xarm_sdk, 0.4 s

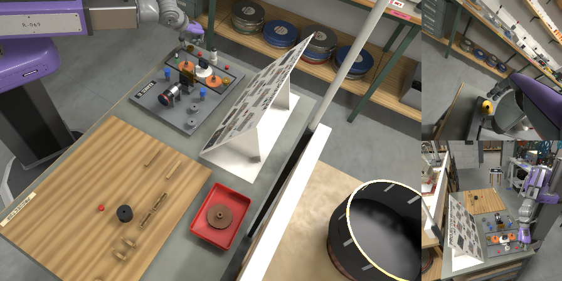R 219 674 43, 0 0 -100, -10 99 0, 36, tips 15 22 122, 24 71 124, 6 74 123, -9 31 78, -18 32 70. Base. Camera 1033 111 842, -42 37 -83, 59 80 6
arm.set_servo_cartesian([218.6, 674.3, 43.3, 180.0, 0.2, -174.1])
arm.set_gripper_position(329)
arm.move_thumb(15.4, 21.5, 122.3)
arm.move_index(23.9, 71.1, 123.6)
arm.move_middle(6.2, 74.0, 123.0)
arm.move_ring(-8.6, 31.5, 78.0)
arm.move_little(-18.3, 32.3, 70.2)
base.move(0.0, 0.0, 0.0)

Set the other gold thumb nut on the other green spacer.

arm.set_servo_cartesian([219.5, 673.0, 32.6, 180.0, 0.1, -174.1])
arm.set_gripper_position(199)
arm.move_thumb(15.6, 30.6, 120.7)
arm.move_index(23.3, 61.1, 122.4)
arm.move_middle(6.2, 67.3, 122.1)
arm.move_ring(-8.6, 31.0, 77.0)
arm.move_little(-17.5, 32.8, 70.7)
base.move(0.0, 0.1, 0.0)
